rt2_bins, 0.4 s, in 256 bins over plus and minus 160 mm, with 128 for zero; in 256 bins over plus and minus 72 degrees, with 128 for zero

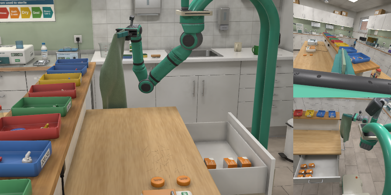R 517 197 1294, 40 92 -1, 92 -40 0, 4. Camera 502 2066 1507, -7 -95 -29, -100 8 -1

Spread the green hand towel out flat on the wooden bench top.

0 75 199 191 128 129 152 246
